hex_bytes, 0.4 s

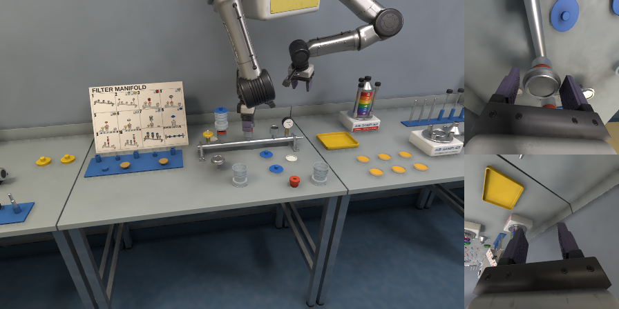R 299 453 1309, 23 91 35, -83 0 55, 53. L 63 600 1233, 0 100 0, -18 0 -98, 70. Base. Camera 732, -1 52 85, 100 1 0

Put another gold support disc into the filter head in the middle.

8008008008008008006E78038506C780080080040E800800800
